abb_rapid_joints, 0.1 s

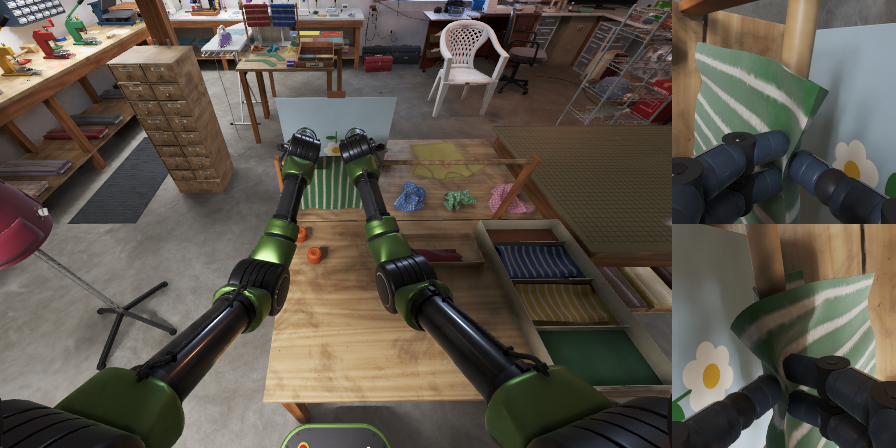R joints -15 49 64 -25 -44 -156, 882 -63 353, 55 -3 -84, -84 4 -55, 0, tips 0 -9 143, 12 7 145, -12 8 145. L joints -13 48 67 -22 -45 -159, 879 92 354, 54 3 -84, 84 5 54, 0, tips 0 11 143, 12 -6 145, -12 -5 145. Torso joints 677. Base. Head 0 48. Camera 116 0 881, 67 0 -75, 0 -100 0
T_ROB_R: MoveAbsJ [-15.1,49.2,64.3,-25.2,-43.8,-155.9], vmax, fine, tool0;
T_ROB_R: g_MoveTo 0.0;
T_ROB_R: Set_thumb [0.0,-9.5,143.5];
T_ROB_R: Set_index [11.5,7.4,145.1];
T_ROB_R: Set_middle [-11.5,7.6,145.2];
T_ROB_L: MoveAbsJ [-12.8,47.8,67.2,-22.1,-44.7,-159.3], vmax, fine, tool0;
T_ROB_L: g_MoveTo 0.0;
T_ROB_L: Set_thumb [0.0,10.9,143.4];
T_ROB_L: Set_index [11.5,-5.5,145.3];
T_ROB_L: Set_middle [-11.5,-5.3,145.4];
Set_torso [676.8];
Set_base [0.0,0.0,0.0];
Set_head [-0.1,47.9];

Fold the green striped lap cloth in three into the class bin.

T_ROB_R: Set_thumb [0.0,-7.8,143.0];
T_ROB_R: Set_index [11.5,6.8,145.0];
T_ROB_R: Set_middle [-11.5,6.2,144.5];
T_ROB_L: Set_thumb [0.0,9.0,142.6];
T_ROB_L: Set_index [11.5,-3.8,144.5];
T_ROB_L: Set_middle [-11.5,-4.4,144.7];
Set_base [0.0,0.1,0.0];
Set_head [-0.3,48.0];
